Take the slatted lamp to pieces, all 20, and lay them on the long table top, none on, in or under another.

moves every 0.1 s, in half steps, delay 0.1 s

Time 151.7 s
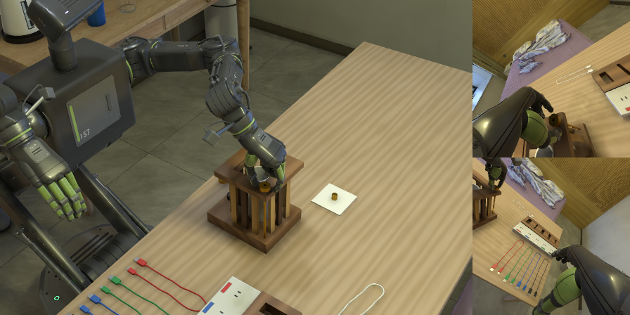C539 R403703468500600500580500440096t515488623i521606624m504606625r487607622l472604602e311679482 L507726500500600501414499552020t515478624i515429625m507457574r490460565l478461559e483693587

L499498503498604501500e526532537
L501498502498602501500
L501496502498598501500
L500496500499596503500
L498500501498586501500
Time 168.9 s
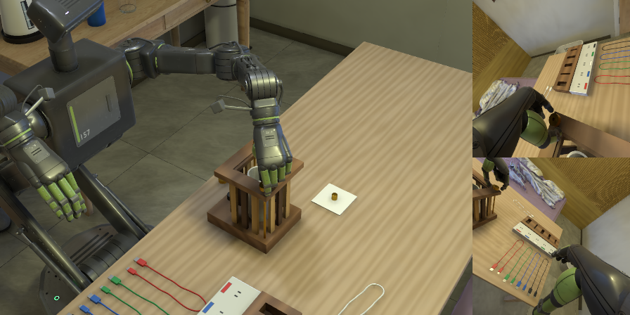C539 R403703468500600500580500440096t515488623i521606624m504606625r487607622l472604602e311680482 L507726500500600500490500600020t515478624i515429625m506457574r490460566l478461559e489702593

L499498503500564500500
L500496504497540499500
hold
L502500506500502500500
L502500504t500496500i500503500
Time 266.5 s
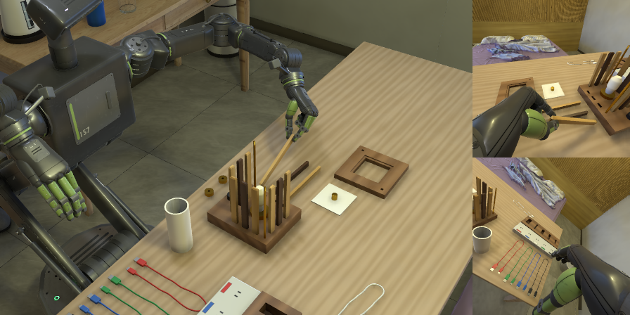C539 R403703469500600500580500440096t515488623i521606624m504606625r487607622l472604602e310679482 L529754579464580452419500559000t515462624i516445626m506455562r490457556l478458551e480722676

L501526502
L505528507
L509536511
L509540511
L507542512
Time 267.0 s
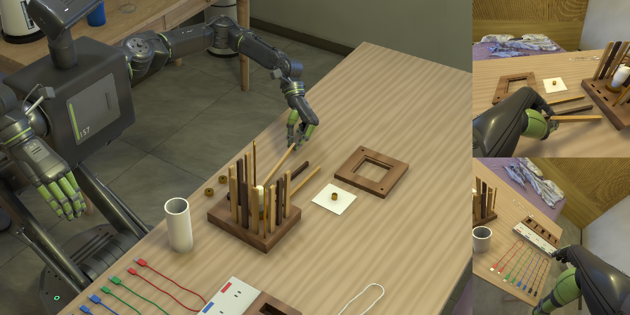C539 R403703469500600500580500440096t515488623i521606624m504606625r487607622l472604602e310679482 L531764581464580451419500559000t515462624i516445626m506455562r490457556l478458551e479723677

L506540508
L506538508e502502499
L504534505
L503524503
L501516502
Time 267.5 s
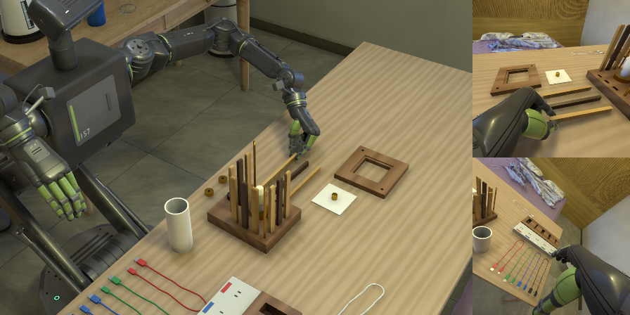C539 R403703469500600500580500440096t515488623i521606624m504606625r487607622l472604602e311680482 L532774583464580451419500559000t515462624i516445626m506455562r490457556l478458551e479725676

L501508502
L500502500
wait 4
L499498498
hold
hold
L499500498
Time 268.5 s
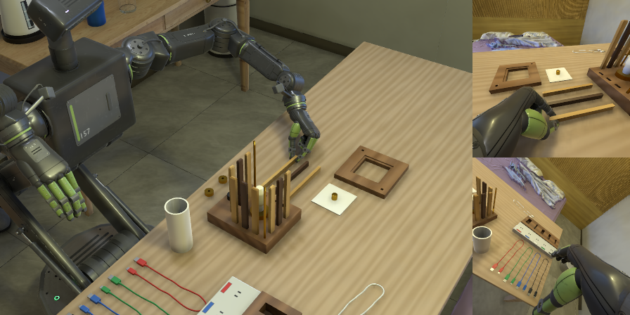C539 R403703469500600500580500440096t515488623i521606624m504606625r487607622l472604602e311679482 L532776583464580451419500559000t515462624i516445626m506455562r490457556l478458551e480726676

hold
Lt503487495i502513495
Lt501496499i501504499
Lt500501500i500499500
Lt500503500i500497500
Lt500505500i499495500
Lt500509500i499492499m500501505r500502504l500502503
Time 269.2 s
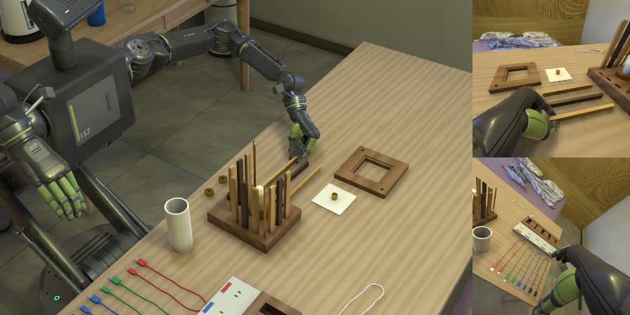C539 R403703469500600500580500440096t515488623i521606624m504606625r487607622l472604602e311679482 L532776583464580451419500559000t516464624i516442626m506455562r490457556l478458551e480726676

Lm500501504r500501504l501503505
Lt499506500i499496500m500501508r500502507l500501503
L500496500t499505500i500498500m500500505r500500504l501501505
L500490500t499504500r500500503
L500482500t500501500i500499500m500500502r500500502l501501504
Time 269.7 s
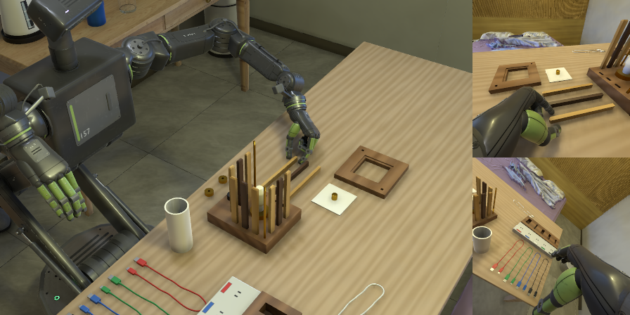C539 R403703469500600500580500440096t515488623i521606624m504606625r487607622l472604602e311679482 L532776583464580452419500559013t515473624i515434625m506456570r490459562l478460555e480726676

L498466501t500499500m500500502r500500502
L498458501t500498500m500500502r500500502
L500470500m500500502
Lm500500502r500501501
hold
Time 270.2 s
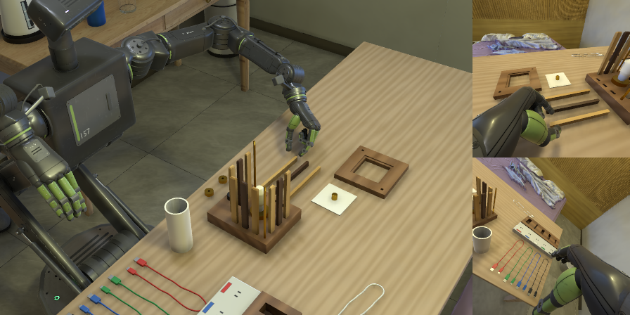C539 R403703469500600500580500440096t515488623i521606624m504606625r487607622l472604602e311679482 L532769583465580451419500559013t515473624i515433625m507456573r490459565l479461559e479724677

hold
L495484493503506497500
L493468488506514493500
L491450478511522489500
L489440472514528486500
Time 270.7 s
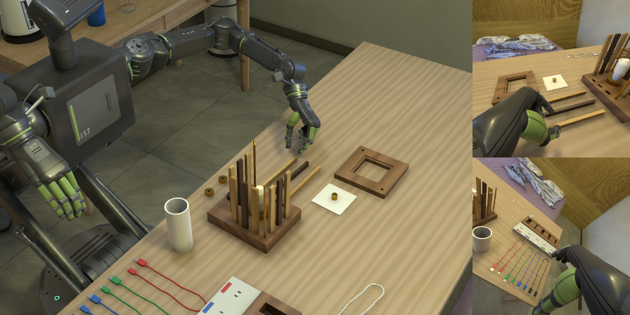C539 R403703469500600500580500440096t515488623i521606624m504606625r487607622l472604602e311679482 L531764582464583457424501565013t515473624i515433625m507456574r490460566l479461559e480724676

L486434471514528486500
L486436471514530486500
L485436469513530484500
L486438467513530484500
L484444466510530483500e525480455
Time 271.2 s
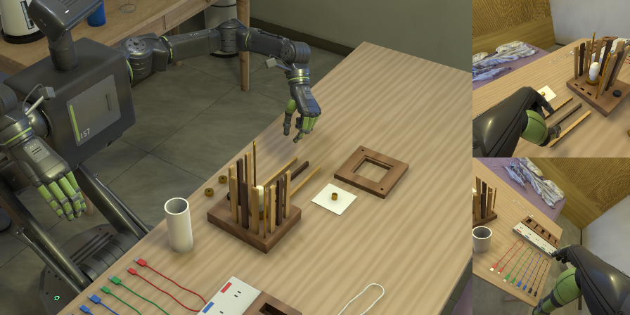C539 R403703469500600500580500440096t515488623i521606624m504606625r487607622l472604602e311679482 L528748574468592477444501583013t515473624i515433625m507456574r490460566l479461559e487722666

L481450465507530480500
L479454465504528479500
L478456463504528479500
L478456462502530480500
L478458462502530480500
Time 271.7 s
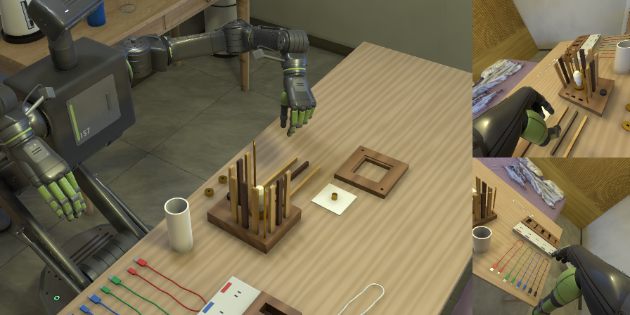C539 R403703469500600500580500440096t515488623i521606624m504606625r487607622l472604602e311679482 L523735565481598490470504595013t515473624i515433625m507456574r490460566l479461559e492718655

L478458462504530479500
L478458462505530481500
L477458464503528481500
L477458464502528480500
L477458464504530479500
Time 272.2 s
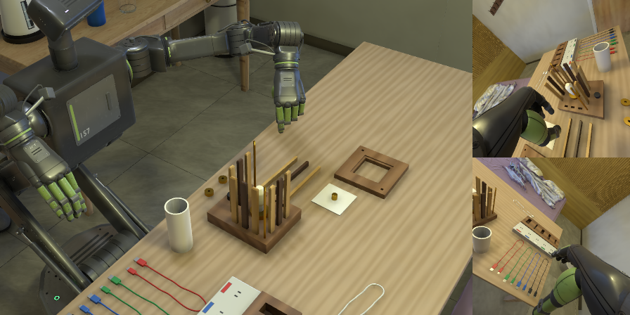C539 R403703468500600500580500440096t515488623i521606624m504606625r487607622l472604602e311679482 L518724555498600496498504600013t515473624i515433625m507456574r490460566l479461559e496713643

L476460462504530479500e503470455
L469470456500530478500
L460482449496528480500
L450492441494528481500
L443500435492530481500
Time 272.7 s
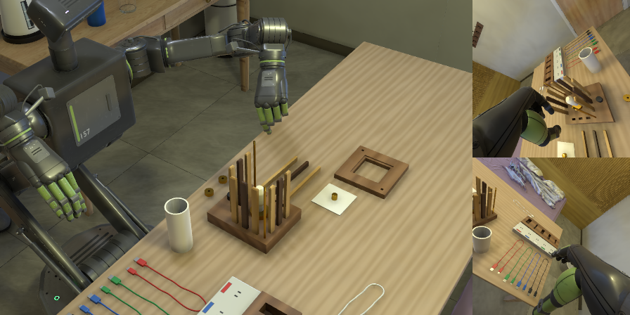C539 R403703468500600500580500440096t515488623i521606624m504606625r487607622l472604602e311679482 L510717542517598495525501597013t515473624i515433625m507456574r490460566l479461559e497707631

L440506434491530482500
L440508434491530482500e499502460
L440506434491530482500
L443506435491528482500
L449518445491524484500
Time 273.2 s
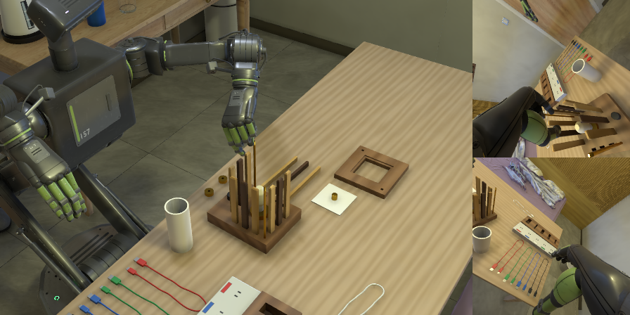C539 R403703468500600500580500440096t515488623i521606624m504606625r487607622l472604602e311679482 L495718523530593481552501586013t515473624i515433625m507456574r490460566l479461559e497707619

L460532456492520486500
L478540477495512493500
L493542492
L501526502
hold
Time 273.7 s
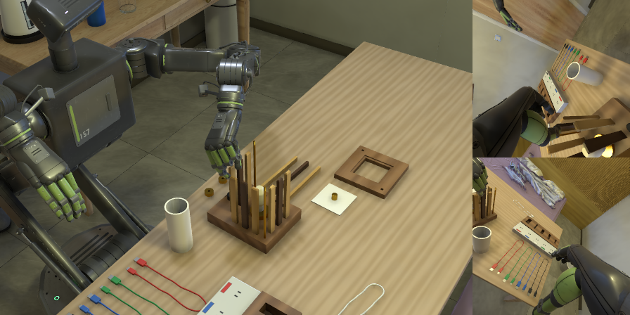C539 R403703468500600500580500440096t515488623i521606624m504606625r487607622l472604602e311679482 L488728514534590473562500579013t515473624i515433625m507456574r490460566l479461559e496712612

hold
L499498503
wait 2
L502498504
L502498506
hold
L500498504
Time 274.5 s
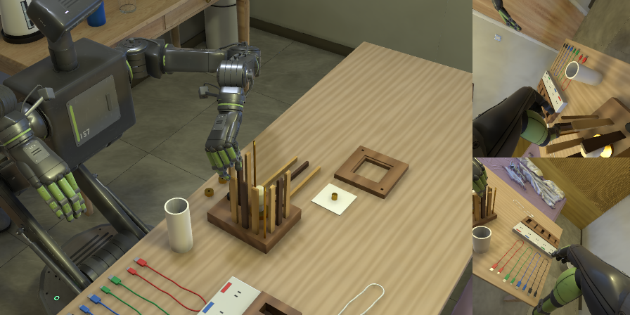C539 R403703468500600500580500440096t515488623i521606624m504606625r487607622l472604602e311680482 L488728515534590473561500579013t515473624i515433625m507456574r490460566l479461559e496713613

hold
hold
L499508503t500497499i500504499
L498520501t501492498i501508498m500500498r500500498l500500498
L500524500t500498500i500502500m499500500r501500500l500499500
L501520502t501495499i501505499m500500499r500500499l500500499
